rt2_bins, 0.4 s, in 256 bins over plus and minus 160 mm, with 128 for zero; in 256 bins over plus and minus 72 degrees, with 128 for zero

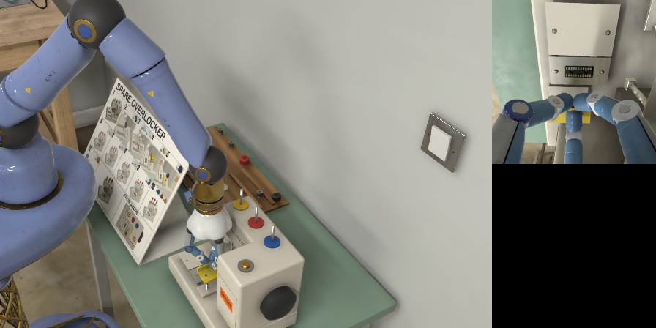R 275 -378 117, -1 -5 -100, 74 -67 2, 4, tips 0 -10 145, 8 4 145, -10 6 146. Base. Camera -289 -1026 1037, 57 56 -61, 72 -69 4

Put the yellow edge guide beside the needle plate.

0 128 126 119 128 128 124 255 128 128 128 128 128 128 128 128 128 128 128 128
